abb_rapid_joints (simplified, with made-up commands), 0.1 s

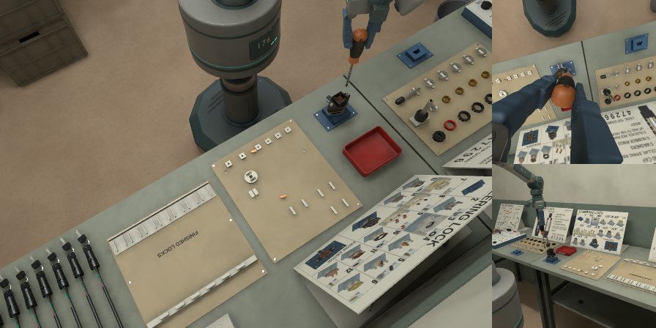R joints 6 15 106 2 58 38, 520 -41 261, 3 3 -100, 70 71 4, 31. Torso joints 165. Camera 792 -682 964, -33 28 -90, 72 69 -5
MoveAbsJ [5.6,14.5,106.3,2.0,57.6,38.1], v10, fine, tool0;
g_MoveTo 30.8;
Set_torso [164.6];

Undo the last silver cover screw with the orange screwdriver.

MoveAbsJ [5.3,14.2,106.6,0.6,56.8,66.5], v60, fine, tool0;
g_MoveTo 0.0;
